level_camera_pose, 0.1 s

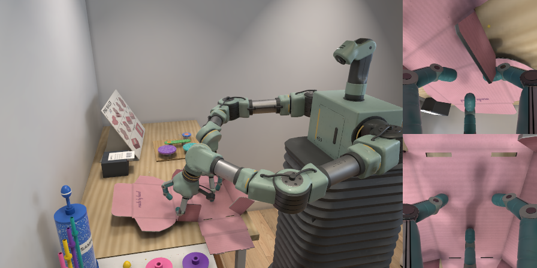R 26 659 1010, 1 100 0, 95 -1 -31, 76, tips 0 -46 147, 40 23 147, -39 23 147. L -89 617 873, -34 90 27, 11 33 -94, 43, tips 0 30 132, 26 -15 133, -26 -15 133. Base. Camera 677, 0 38 93, 100 1 0
R506665503501600500595499469076t500500500i500500500m500500500 L478654468466590527511533406043t500500500i500500500m500500500 B500500500

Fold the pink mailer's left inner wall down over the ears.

R506667503500600500595500468076i496500501m497501501 L482651470468590528511533406044
